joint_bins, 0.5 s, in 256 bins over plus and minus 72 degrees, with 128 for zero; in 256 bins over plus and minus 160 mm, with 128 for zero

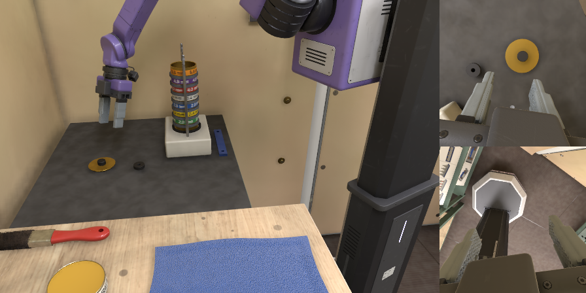R joints 155 31 56 136 -23 -74 77, 290 -80 1126, 0 0 -100, 34 -94 0, 94. L joints 124 17 -30 92 3 -36 102, 414 568 916, -16 28 -95, 88 47 -1, 50. Torso joints 825. Base. Camera -528 729 1339, 76 -42 -49, -48 -88 -1

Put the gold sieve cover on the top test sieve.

128 128 128 128 128 128 128 255 109 138 133 109 130 129 126 136 128 128 128 128
